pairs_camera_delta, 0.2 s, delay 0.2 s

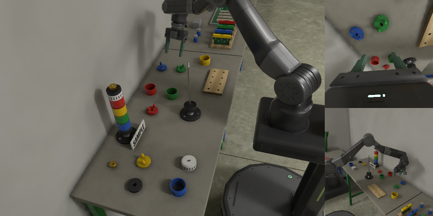R 60 -293 1430, -13 91 39, 86 30 -41, 72. Base. Camera 911, -10 -72 -69

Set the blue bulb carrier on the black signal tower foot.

position x=-15 y=-7 z=+35 rotation rx=-3.8 ry=+8.6 rz=+14.3 grip=+4 | base forward=+0 left=+0 turn_left=+0.0
